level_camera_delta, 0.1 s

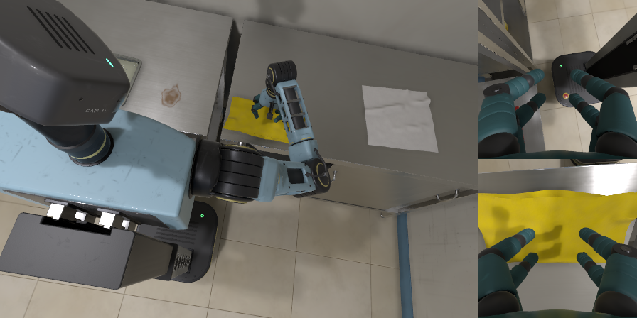R 181 845 494, 0 100 0, -98 0 20, 53, tips 18 -35 131, 19 35 131, -19 35 131, -19 -35 131. L -247 936 323, 55 82 -18, -32 1 -95, 31, tips 19 24 131, 19 -24 131, -19 -24 131, -19 24 131. Camera 1822, 9 93 35, 100 -9 0

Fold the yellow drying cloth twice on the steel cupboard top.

R501520501500500500501t500500500i500500500m500500500r500499500 L500500500500500500501i500500500m500500500r500500500
